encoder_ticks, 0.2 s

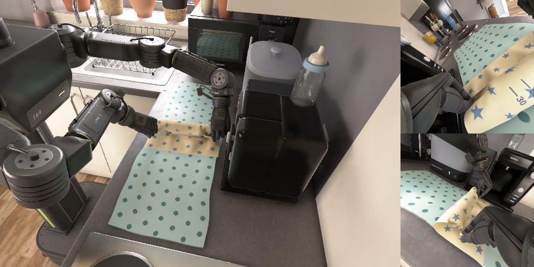R joints 88 23 -101 125 38 -73 114, 432 62 33, 0 35 -94, 100 8 3, 0, tips 10 35 105, 14 43 106, 5 38 53, -9 36 47, -19 35 42. L joints 85 17 -88 40 120 -69 -67, 653 84 28, 0 0 -100, -13 99 0, 0, tips 12 -33 106, 14 -43 105, 5 -38 52, -9 -36 47, -18 -35 43. Torso joints 705. Camera 709 -511 615, -13 71 -69, 98 21 3
3051,2314,901,3465,2484,1222,3345,0,10,35,105,14,43,106,5,38,53,-9,36,47,-19,35,42,3010,2237,1049,2505,3408,1266,1289,0,12,-33,106,14,-43,105,5,-38,52,-9,-36,47,-18,-35,43,705

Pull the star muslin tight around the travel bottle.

3051,2314,900,3465,2484,1221,3345,0,15,57,96,18,22,95,5,38,53,-9,36,47,-18,34,43,3010,2237,1049,2505,3408,1265,1289,0,15,-56,96,18,-25,97,5,-38,52,-9,-35,47,-18,-34,44,705
